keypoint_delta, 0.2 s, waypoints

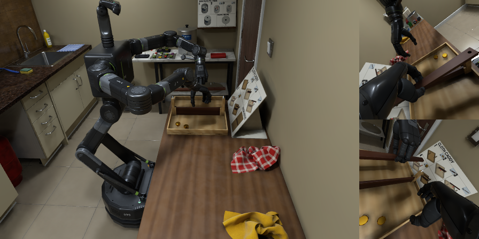R 79 649 1191, 0 100 0, 81 0 58, 60, tips 15 10 124, 21 84 125, 4 84 125, -12 85 122, -28 87 109. L 90 651 1387, 0 100 -3, -3 3 100, 18, tips 15 -33 123, 24 -66 125, 7 -66 125, -10 -43 56, -22 -42 51. Base. Camera 833, -2 54 84, 100 4 0

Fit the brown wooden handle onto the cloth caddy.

R500500500504501502496501497t500500500i500500500m500500500r500500500l500499500 L494503475503500483498500512t503475489i498515495m499512496r500500500l500500500
